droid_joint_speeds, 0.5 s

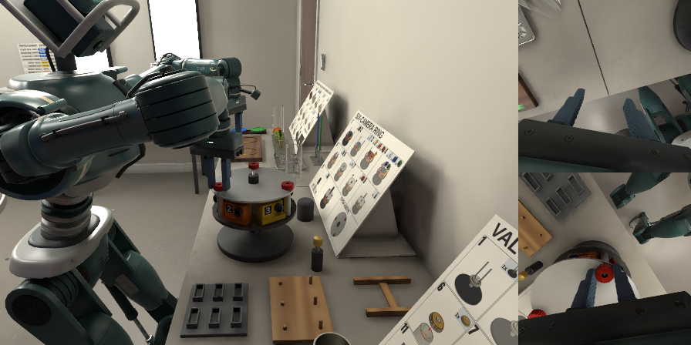R joints 106 24 -96 118 -76 84 -154, 337 -37 184, 0 0 -100, -91 41 0, 27. L joints 134 76 -125 124 -77 92 14, 349 330 197, 0 0 -100, -51 -86 0, 62. Torso joints 412. Base. Camera 424 -774 505, 1 93 -37, 100 -2 -2

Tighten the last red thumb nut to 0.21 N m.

[0.15, -0.01, -0.15, 0.00, 0.09, -0.14, 1.61, 0.84, 0.00, 0.00, 0.00, 0.00, 0.00, 0.00, 0.00, 0.43, -0.001, 0.000, 0.000, 0.000]
